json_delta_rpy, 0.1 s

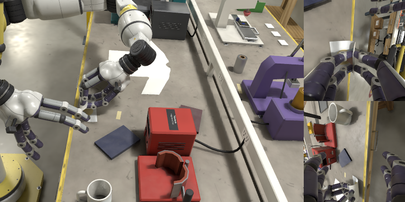R 684 -2 1001, 51 39 -77, -61 -47 -64, 202, tips 29 -117 235, 29 117 235, -29 117 235, -29 -117 235. L 572 256 957, -51 -50 -70, -52 -47 72, 0, tips 30 6 233, 29 -12 236, -29 -12 236, -29 7 233. Camera 1296 -501 1842, -35 68 -64, 83 54 12

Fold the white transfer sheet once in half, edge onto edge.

{"right": {"position": {"x": -0.1, "y": 0.0, "z": 0.0}}, "left": {"position": {"x": 2.7, "y": 2.2, "z": -2.0}, "rotation": {"roll": -0.4, "pitch": 0.5, "yaw": -0.5}}}
